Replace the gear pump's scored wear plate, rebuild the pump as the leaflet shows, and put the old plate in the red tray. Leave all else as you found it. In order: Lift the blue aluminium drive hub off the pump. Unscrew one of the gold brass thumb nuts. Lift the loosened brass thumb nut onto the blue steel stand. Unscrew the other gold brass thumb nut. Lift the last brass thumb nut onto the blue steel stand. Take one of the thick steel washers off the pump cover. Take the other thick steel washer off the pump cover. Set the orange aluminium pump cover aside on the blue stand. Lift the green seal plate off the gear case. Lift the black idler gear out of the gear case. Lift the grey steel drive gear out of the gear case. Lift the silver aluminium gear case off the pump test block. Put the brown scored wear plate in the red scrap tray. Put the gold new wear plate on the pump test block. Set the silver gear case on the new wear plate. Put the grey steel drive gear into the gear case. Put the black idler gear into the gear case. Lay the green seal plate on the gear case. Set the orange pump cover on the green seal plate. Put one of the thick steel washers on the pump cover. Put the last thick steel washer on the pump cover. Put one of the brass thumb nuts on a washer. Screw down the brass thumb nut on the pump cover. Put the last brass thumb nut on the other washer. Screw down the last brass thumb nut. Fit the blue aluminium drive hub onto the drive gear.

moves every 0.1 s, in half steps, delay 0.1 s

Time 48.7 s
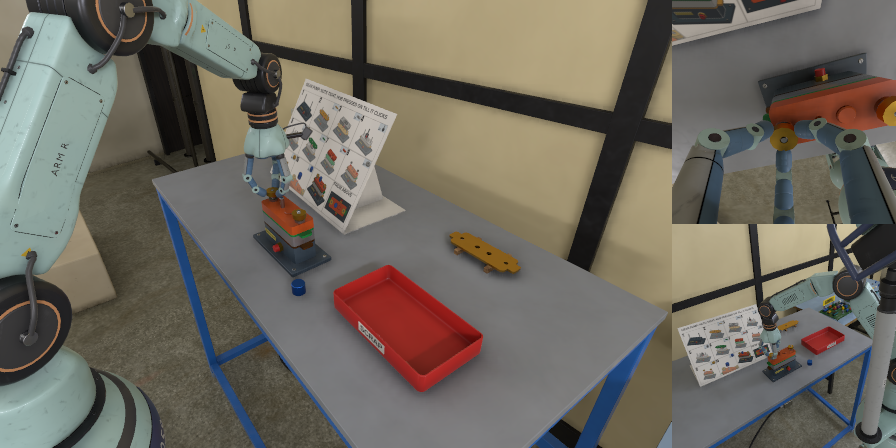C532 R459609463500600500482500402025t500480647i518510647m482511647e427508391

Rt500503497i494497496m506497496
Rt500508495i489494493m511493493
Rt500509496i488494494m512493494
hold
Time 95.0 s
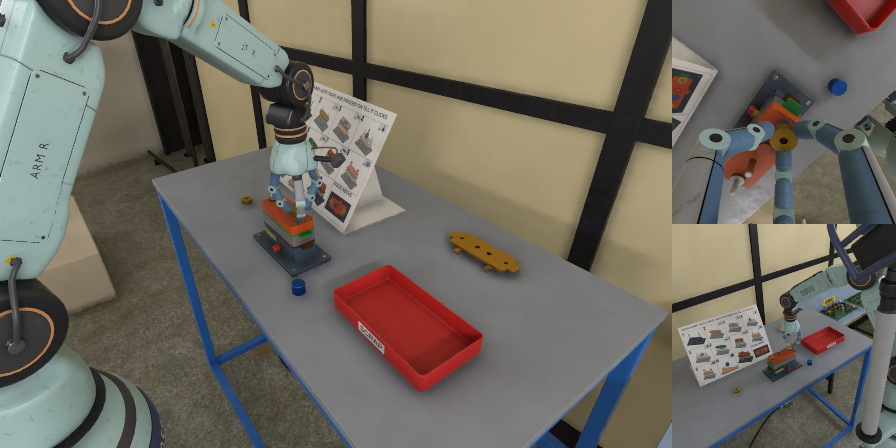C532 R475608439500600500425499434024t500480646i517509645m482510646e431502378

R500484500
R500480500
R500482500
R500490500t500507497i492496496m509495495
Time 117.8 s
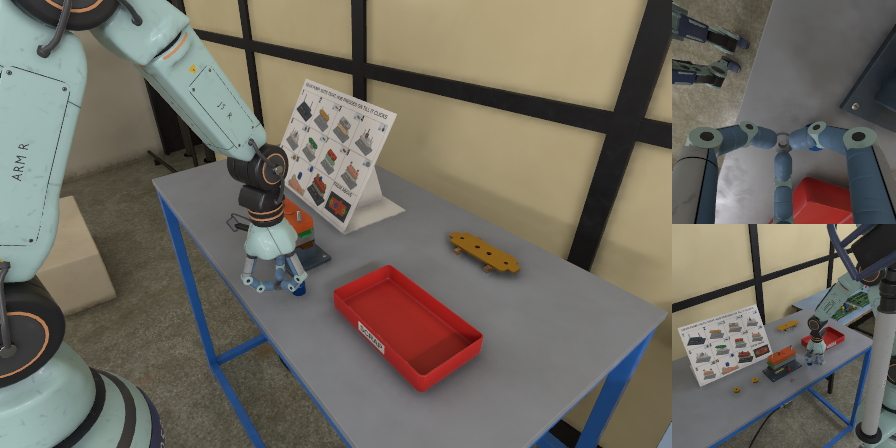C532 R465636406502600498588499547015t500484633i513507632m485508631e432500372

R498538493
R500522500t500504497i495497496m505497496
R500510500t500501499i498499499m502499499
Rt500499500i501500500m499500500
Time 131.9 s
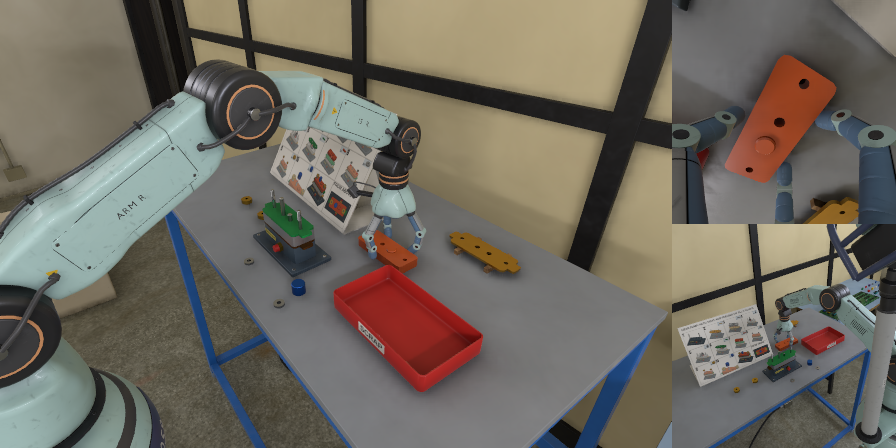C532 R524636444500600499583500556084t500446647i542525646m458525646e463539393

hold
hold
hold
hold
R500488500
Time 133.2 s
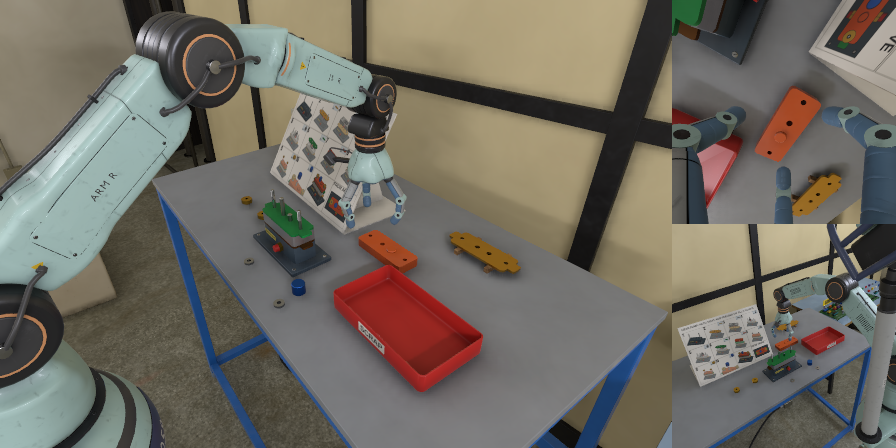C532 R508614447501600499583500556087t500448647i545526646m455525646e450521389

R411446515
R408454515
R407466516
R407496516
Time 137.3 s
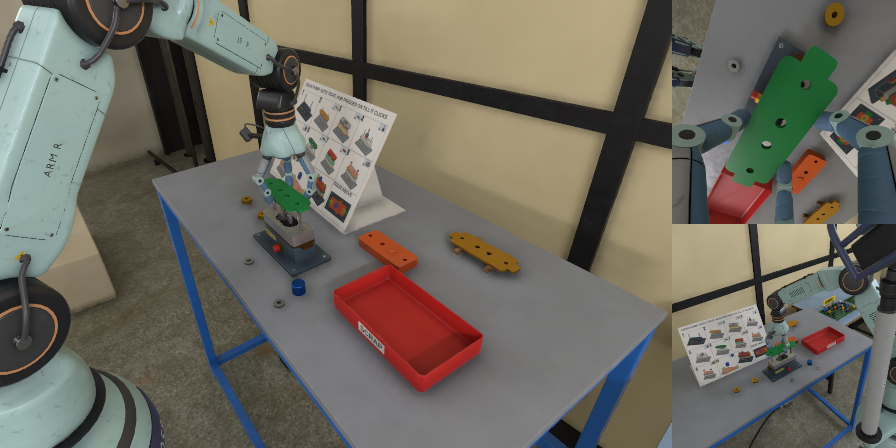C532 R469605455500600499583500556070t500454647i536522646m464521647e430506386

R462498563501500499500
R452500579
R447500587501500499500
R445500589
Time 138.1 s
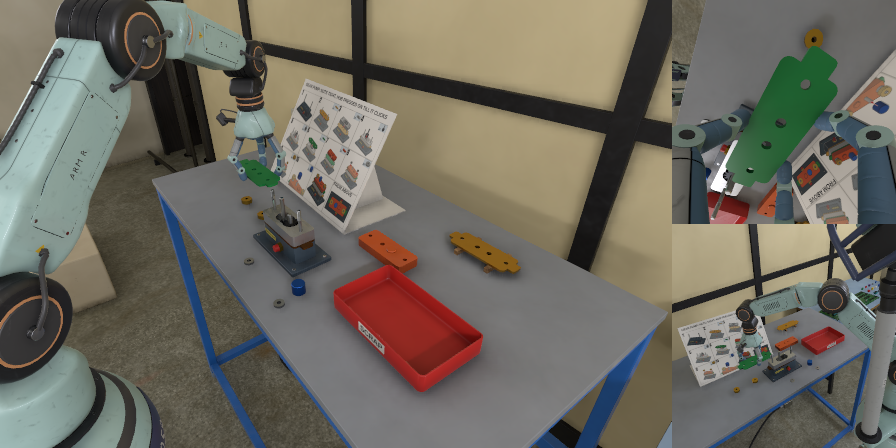C532 R448609488502600499583499556070t500454647i536522646m464521647e424522408

R474586542
R478588537
R481582534
R488570521
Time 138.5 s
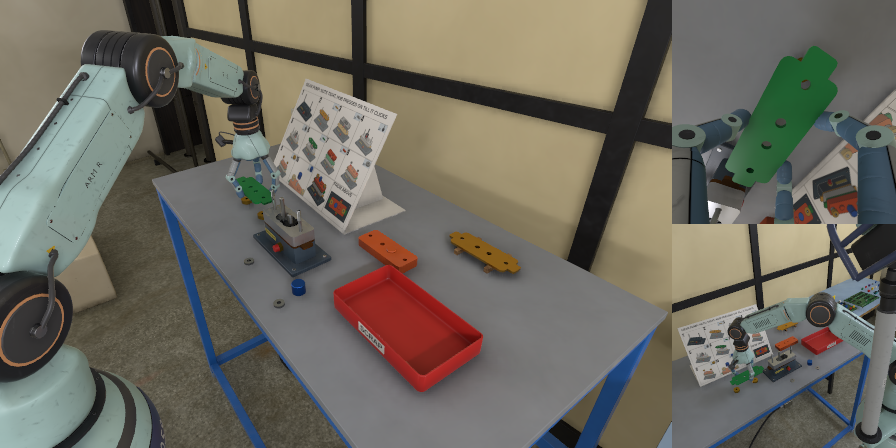C532 R444626496502600499583498556070t500454647i536522646m464521647e423531415

R493554510
R499534501
R500520500501500499500t500506499m501496499
Rt500502500i500499500m500499500
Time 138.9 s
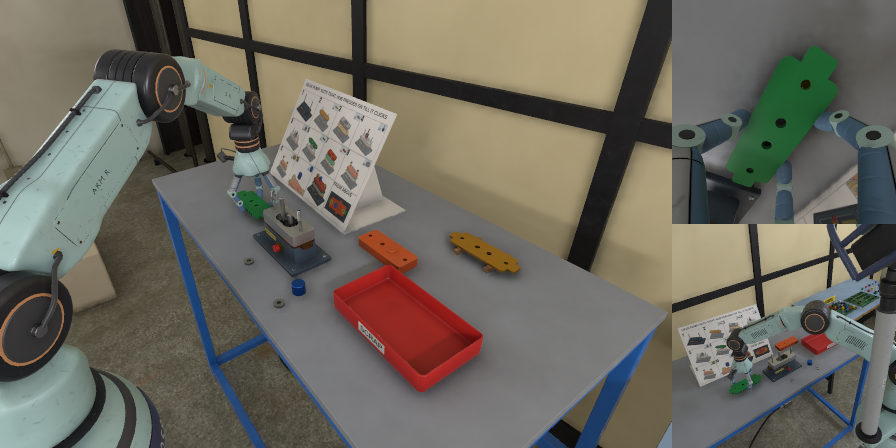C532 R443636498503600500583498556070t500454647i536521646m464521647e423539420

Rt500499500i501501500m499501500
Rt500497500i503502500m497502500
Rt500495500i505502500m495502500
Rt500494500i508503500m492503500
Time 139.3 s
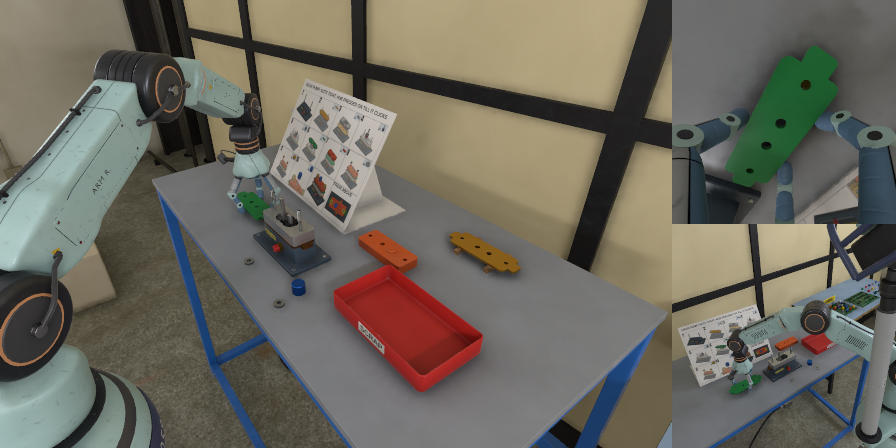C532 R443636498503600500583498556076t500450647i538523646m462523647e423539420

R500500500t500498500i506502500m494502500
Rt500501500
hold
hold
hold
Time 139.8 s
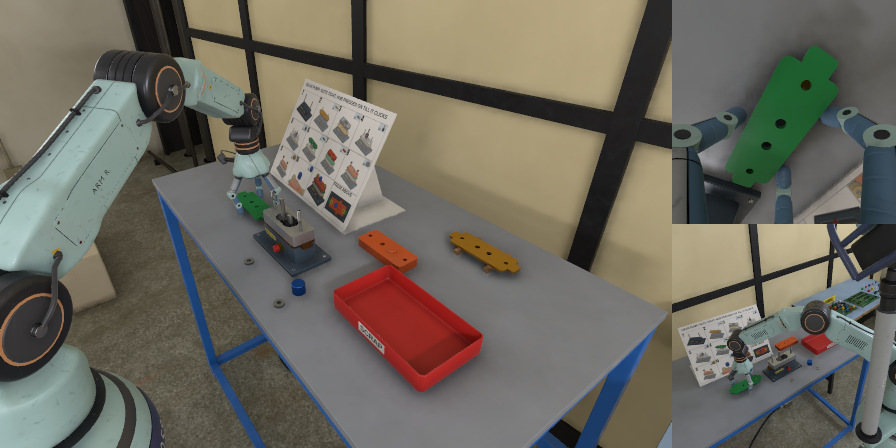C532 R443636498503600500583497556085t500449647i544525646m456525647e423539420

R500486500
R501470499t500506500i495497500m505497500
R504452493t500512500i489494500m510494500
R508438483t500512500m510494500
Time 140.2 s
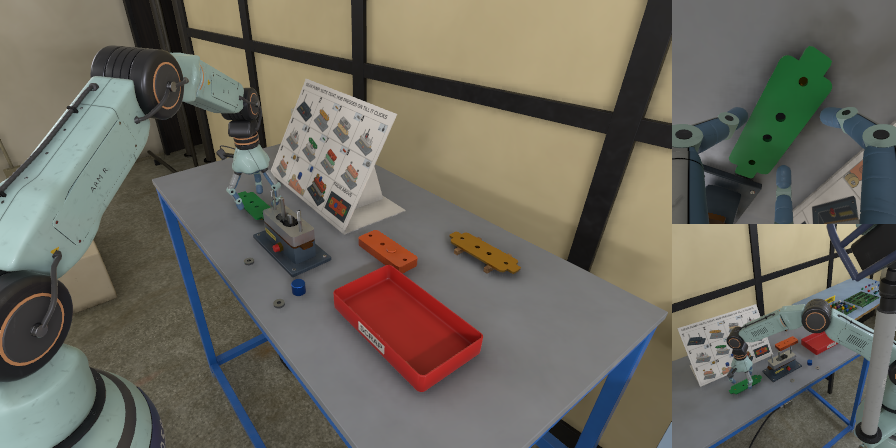C532 R443631497503600500583497556075t500455647i540523646m460523647e422535418

R520430461499502501500t500512500i490494500m511494500
R533432437499504501500t500512500i490494500m511494500
R541434426499504501500t500513500i490494500m511494500
R541434423499504501500t500513500i490494500m511494500
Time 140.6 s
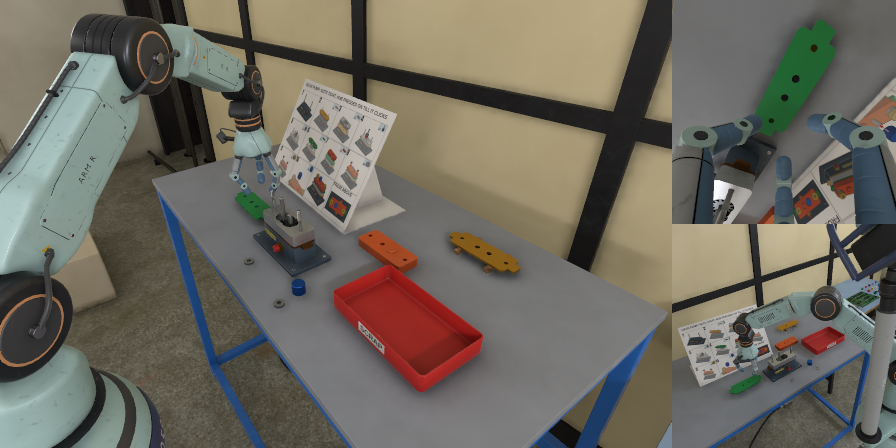C532 R449616486502600500584498554046t500470647i527516647m473516647e424522408

R542434421499504501500t500512500i490494500m511494500
R544440420499504501500t500506500i491495500m505497500
R546460414499504501500t500504500i496498500m505497500
R550480407499506501500t500502499m502499499
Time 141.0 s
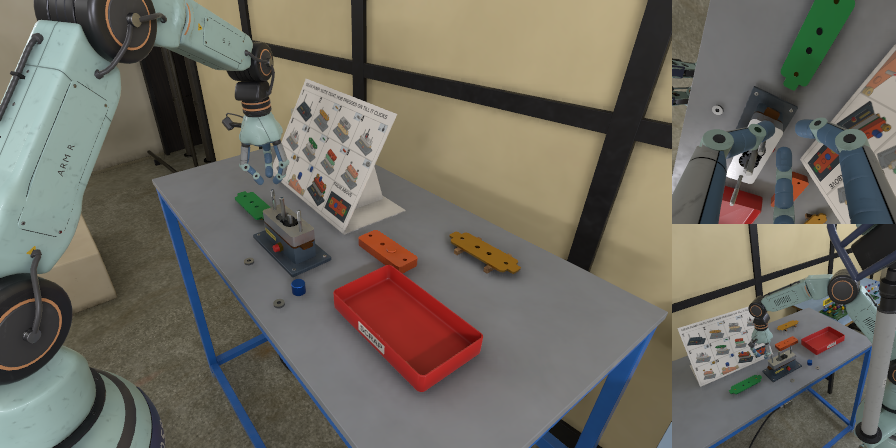C532 R458604468501600501586498552024t500481647i517510647m482511647e426509393

R552496406499506501500t500506498i495497498m507496497
R549506411497504503500t500501500i498499500m502499500
R534524436
R520542464497502500500t500497501
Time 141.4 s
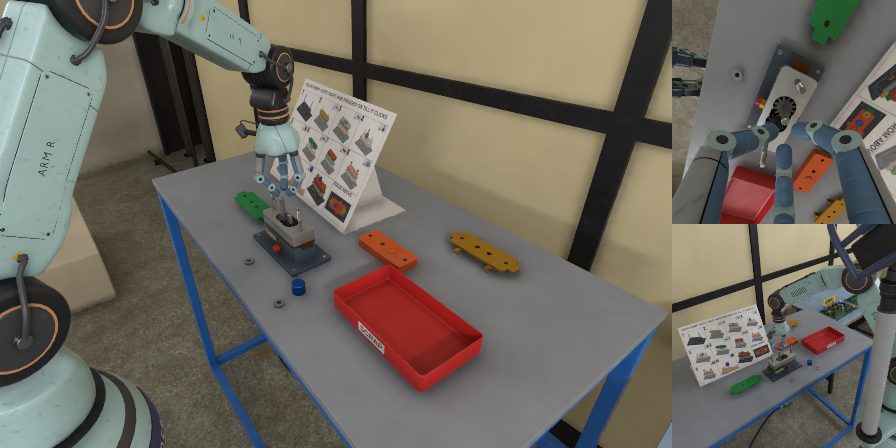C532 R468605450500600500587500549018t500484646i515509646m485509646e429504383

R508550486
R503550497t500499500
R500542500
R500532500
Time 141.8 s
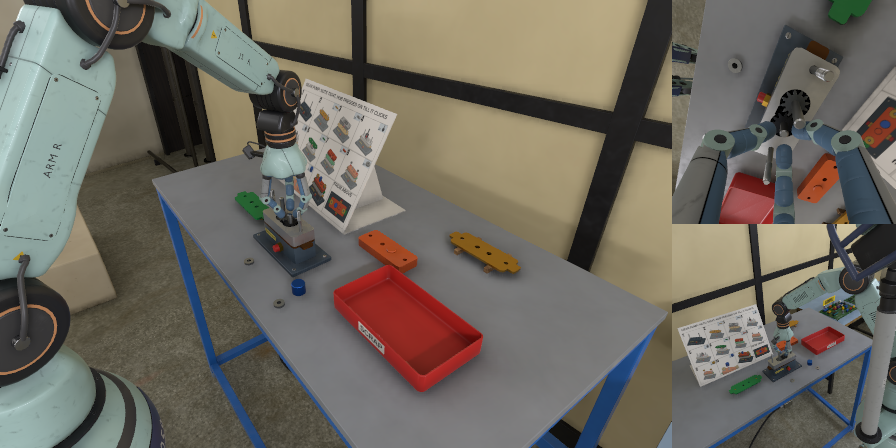C532 R469616448500600499587501548020t500482647i516509647m485509647e432506385

R500518500
hold
hold
Rt500505500i496497500m505497500
hold
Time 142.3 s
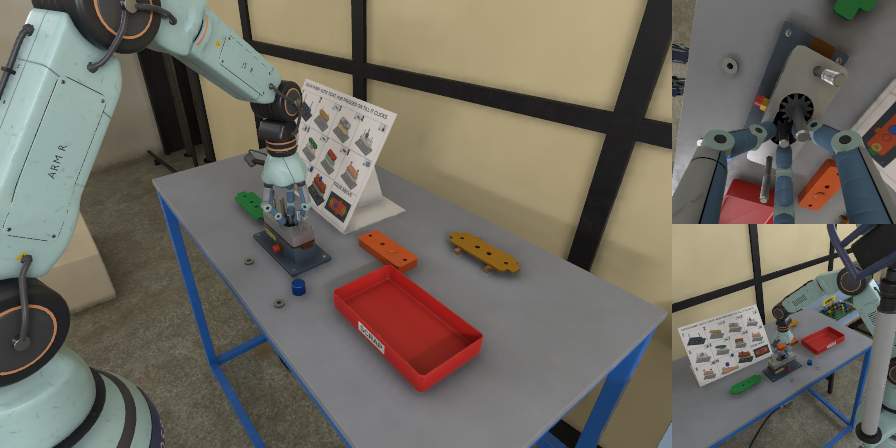C532 R469618448500600499588500548020t500482647i516509647m485509647e432507386

Rt500505500i496497500m505497500
Rt500505500i495497500m505497500
Rt500505500i495498500m505497500
Rt500501500i495498500m501499499
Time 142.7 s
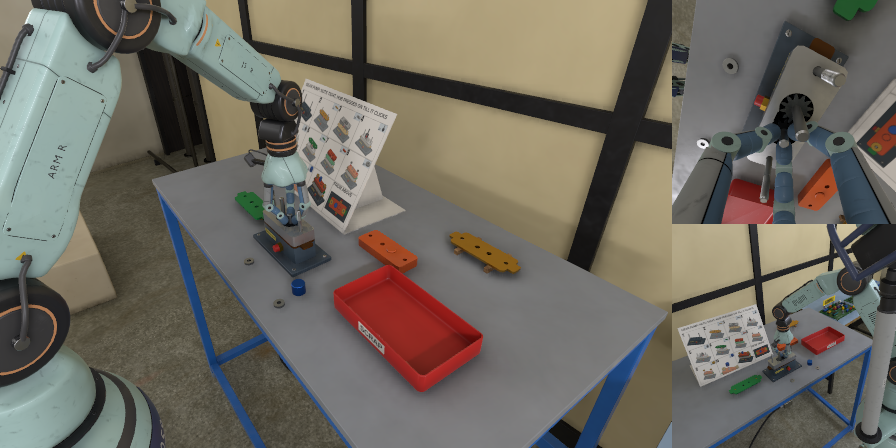C532 R469618448500600499588500548008t500488647i511506647m490506648e432507386

Rt500503498i496498497m505497497
Rt500508495i490494493m512493492
Rt500512493i486492490m516491490
Rt500509495i489494493m513492492
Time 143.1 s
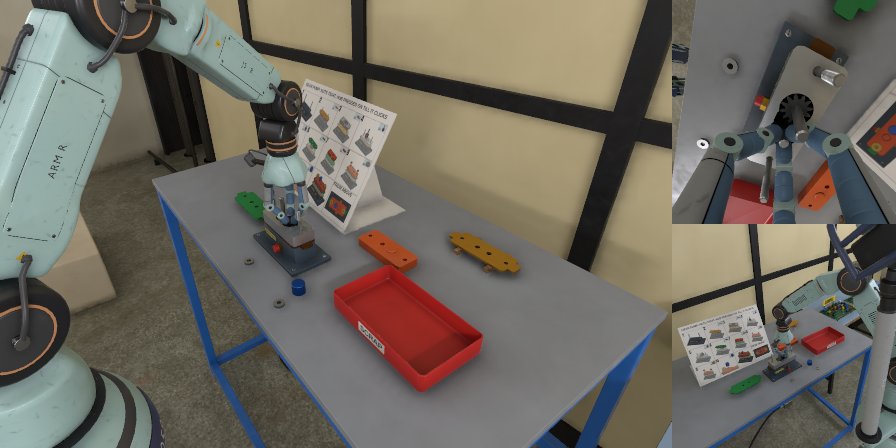C532 R469618448500600499587500548005t500489646i509505646m491505647e432507386

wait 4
R500498500
hold
hold
hold
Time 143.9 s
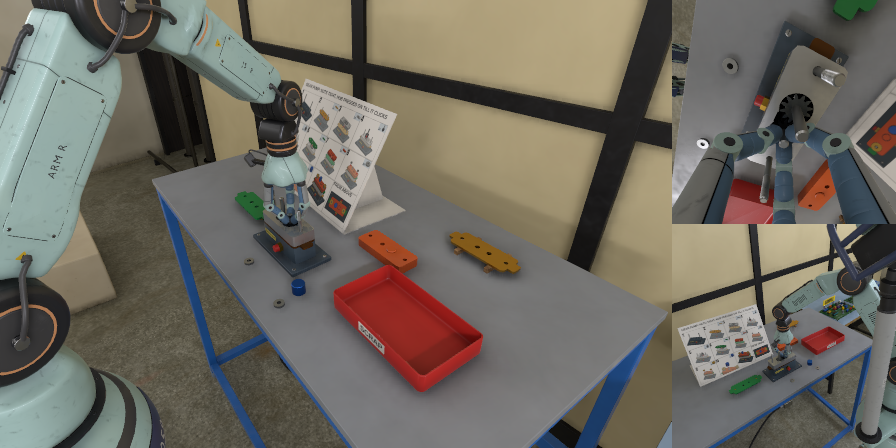C532 R469618448500600499588500548005t500489646i509505646m491505647e432507386

R500492500
R500484500
R500472500
R500462500
R499456501t500510495i488493492m514491491
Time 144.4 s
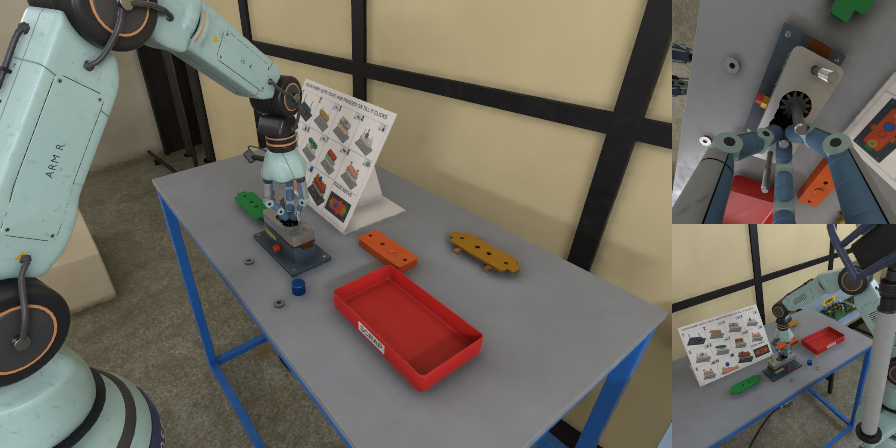C532 R469614448500600499587500548005t500489646i509505646m491505647e431505384

R499458501t500511494i486492491m515491490
R500468500t500513493i485491490m517490489
R500482497
R500490500
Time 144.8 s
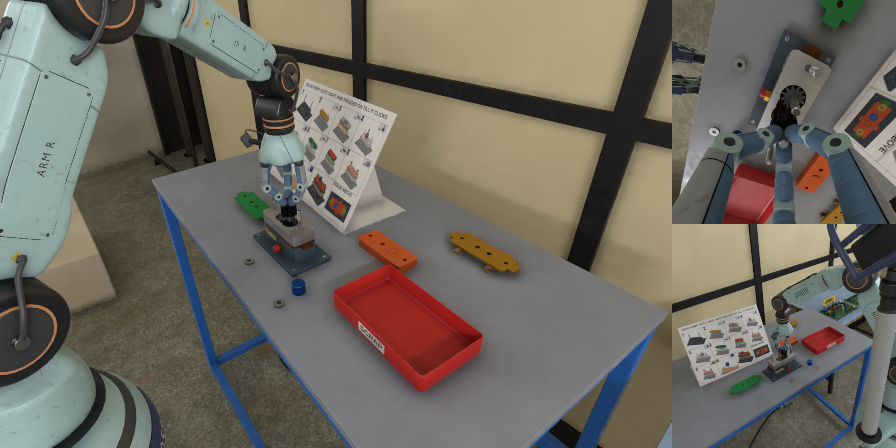C532 R469606448500600499587500548004t500490646i509505646m491505647e429503382

R500496500
hold
hold
hold
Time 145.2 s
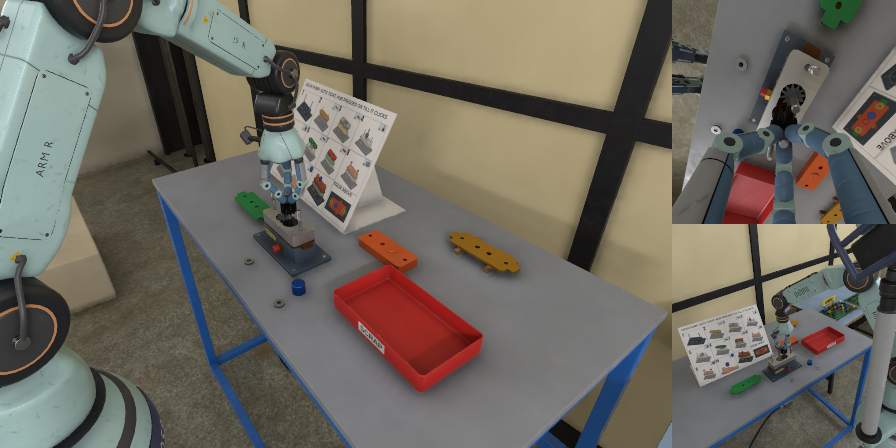C532 R469605448500600499588500548004t500490646i509505646m491505647e429503382

R503488497
R507474493
R515452484
R525438471
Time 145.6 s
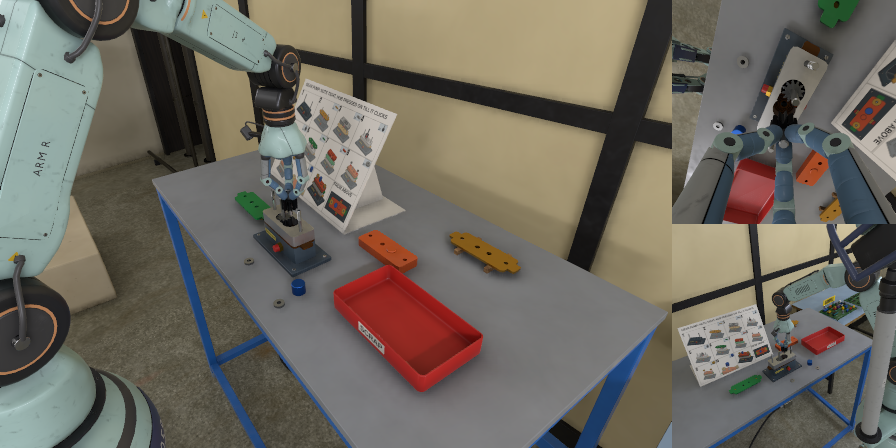C532 R471600446500600499588500548004t500490646i509505646m491505647e429502379

R540448455
R553476442
R553524445
R543566455
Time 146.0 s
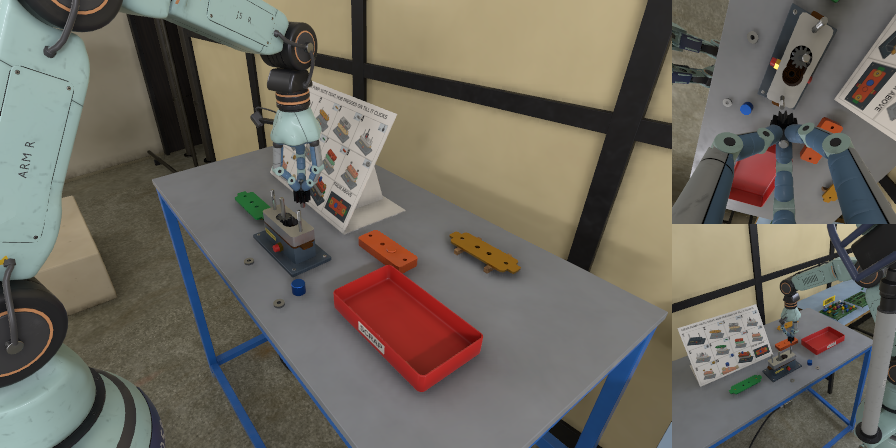C532 R481595436500600500588500548004t500490646i509505646m491505647e430500373

R537588461
R535590464
R532586467
R528580471
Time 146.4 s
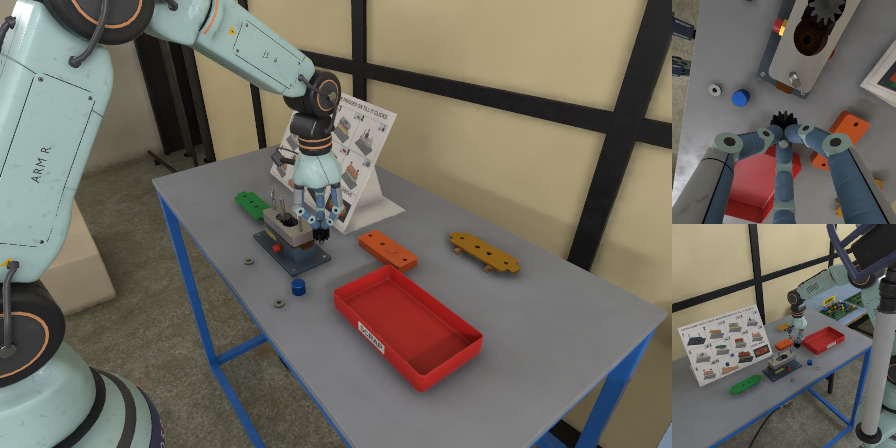C532 R488615428499600499588501548004t500490646i509505646m491505647e438504376

R518566481
R508552491m516489489
R500534497
R499518499
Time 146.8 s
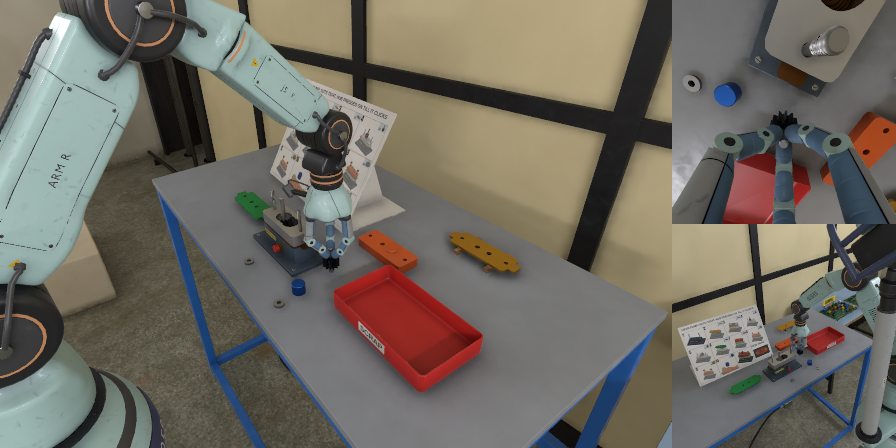C532 R491626425499600499588501548004t500490646i509505646m491505647e443508379

R500506500
hold
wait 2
Rt500506497i492496496m508494495
Rt500499500i499500500m501500500
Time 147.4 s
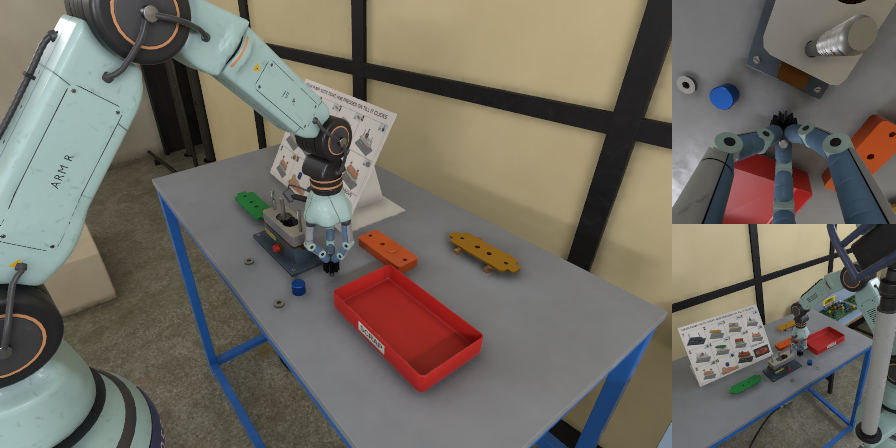C532 R491627425500600499588500548004t500490646i509505646m491505647e443509379

Rt500498500i502501500m498501500
Rt500496500i504502500m497502500
R500500500t500490499i509505499m490506499
Rt500490500i509505500
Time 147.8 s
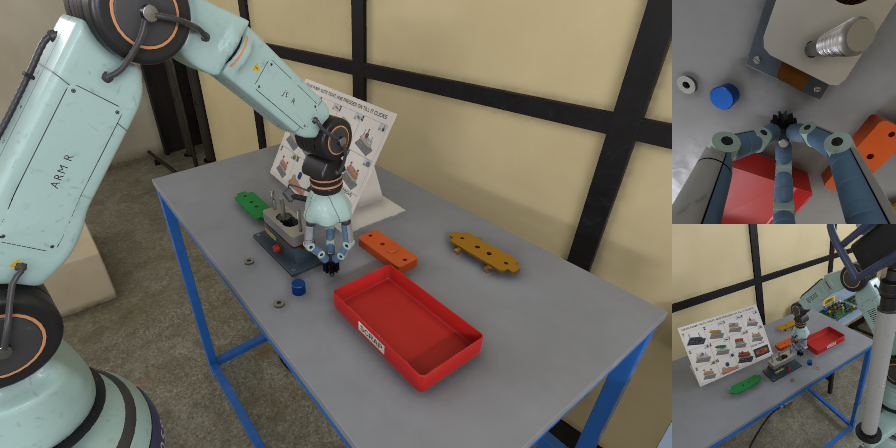C532 R491627425500600499588500548011t500486646i512506646m489506647e443509379

Rt500494500i506504500m493504500
hold
hold
hold
R500488500
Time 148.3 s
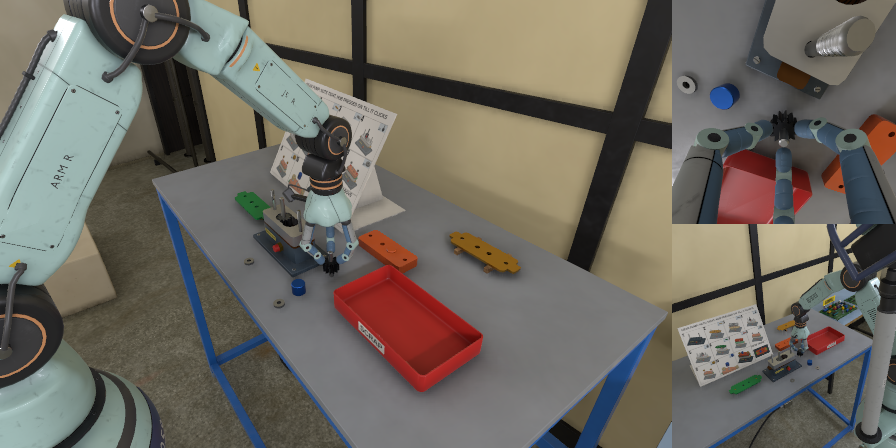C532 R491627425500600499588500548028t500478646i519511646m481511646e443509379

R500474500t500504500i497498500m504498500
R499456501t500503499i496498499m505498498
R494442506t500503500i497499500m503498500
R482436519500504500500t500503499i495498498m505497498
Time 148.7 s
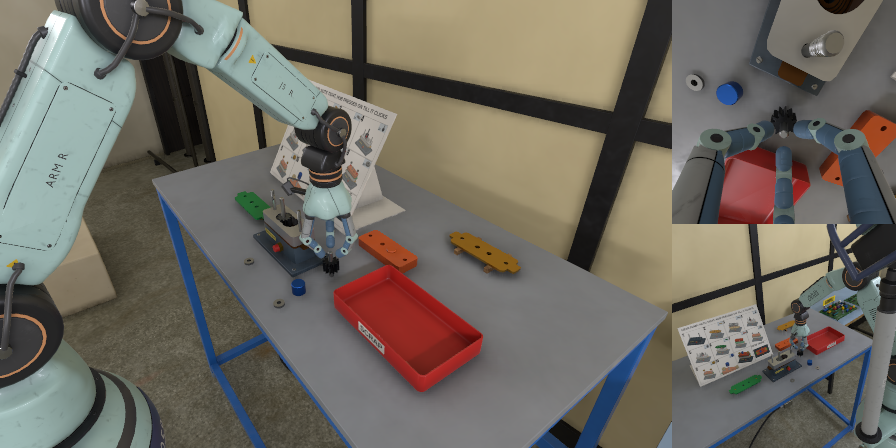C532 R491622425500600500588500548023t500480646i517510646m483510646e441506377

R468436533500506500500t500501501i499500501m500500501
R456438549500508500500t500503499i495497498m505497498
R449444559500510500500t500499501i502501501m498501501
R442458566499512501500i502501501
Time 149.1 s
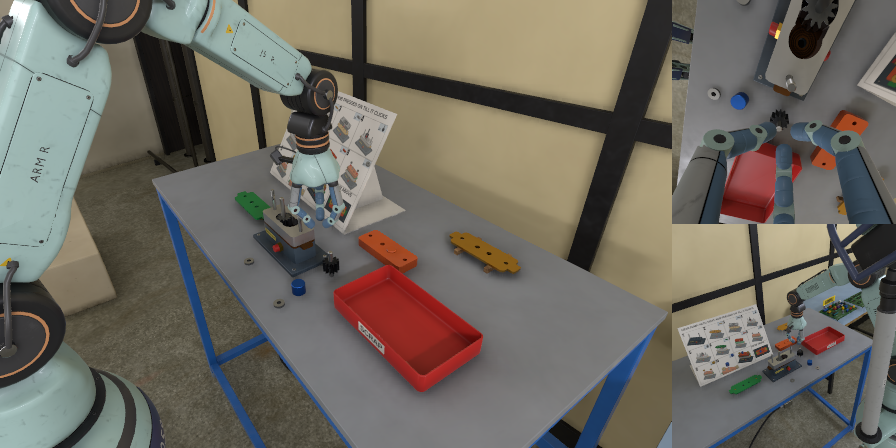C532 R483607434501600500590500544015t500483646i513508645m487508645e433502376

R438472571500512503500t500499501
R438484573501512501500m499501501
R442494566500512500500
R457512548500510500500
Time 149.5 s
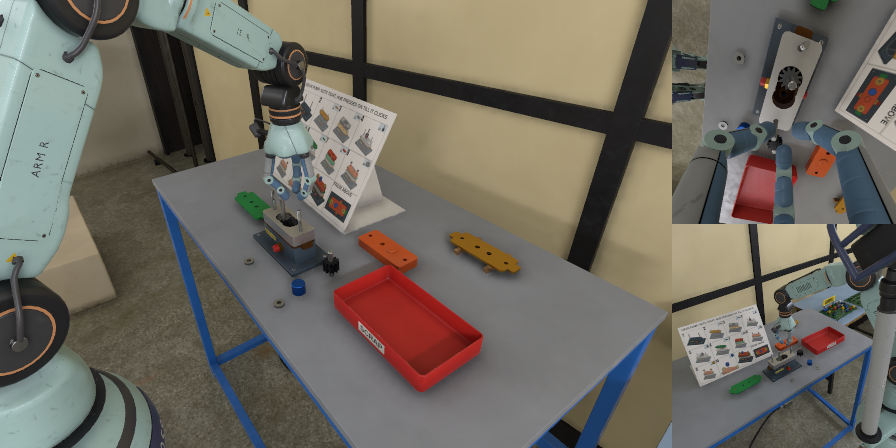C532 R470601449500600499593500536020t500482647i516509646m484509647e428503382

R475530529
R490540513
R497544506501500501500
R500538500
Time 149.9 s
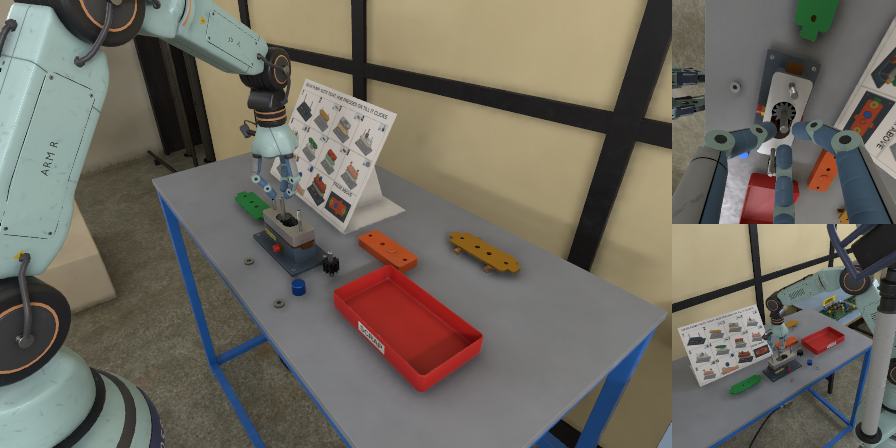C532 R465608454500600499595500532020t500482647i516509647m484509647e429506387

R500528497
R500514500
R500504500
hold
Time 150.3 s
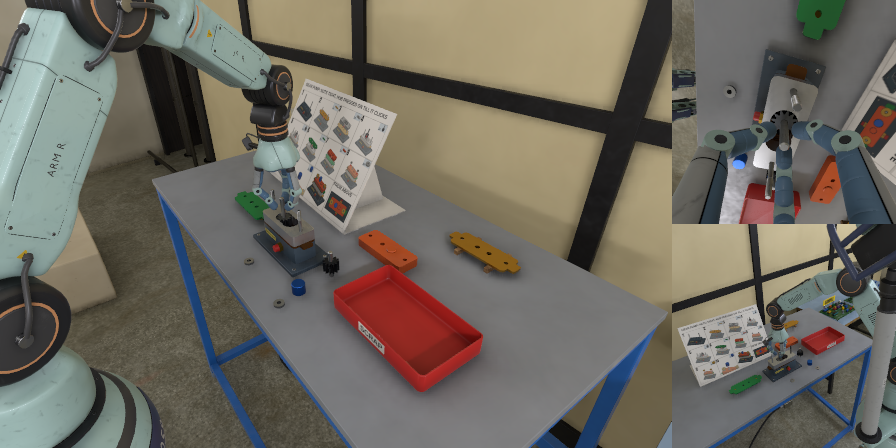C532 R465613454500600499595500532020t500482647i516509647m484509647e430507388

R500500500t500505500i496497500m505497500
hold
Rt500505500i496497500m505497500
Rt500505500i495497500m505497500
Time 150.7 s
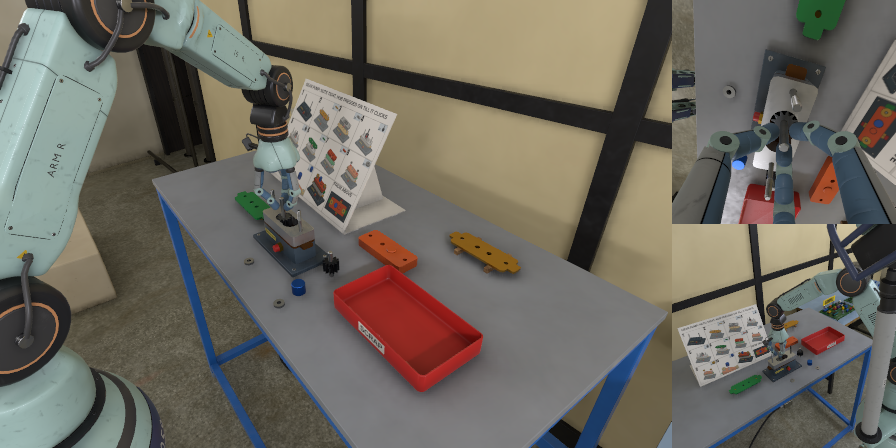C532 R465613454500600499595500532011t500487647i512507647m489507647e430507388

Rt500505500i495498500m505497500
Rt500501500i495498500m501499500
Rt500504498i496498497m505497497
Rt500509495i490494493m511493492
Rt500512493i486492490m516491489
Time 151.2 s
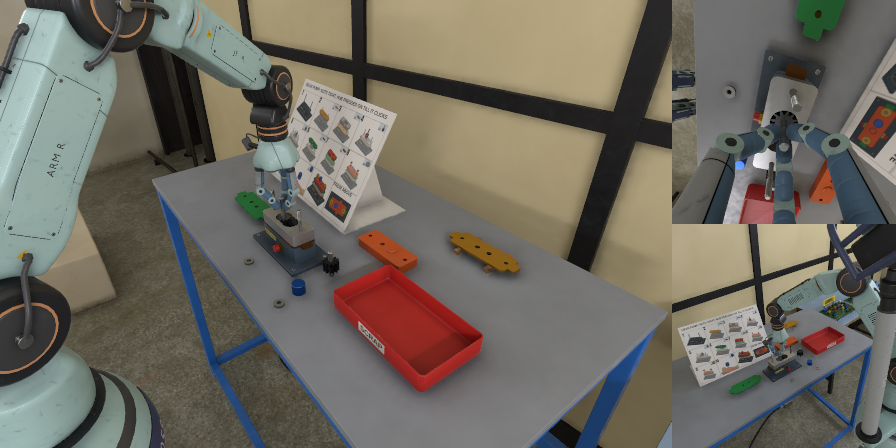C532 R465612454500600499595500532007t500489647i510506648m490506648e430507388

Rt500510495i489493493m512493492
Rm512493493
Ri488494493
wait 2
R500494500
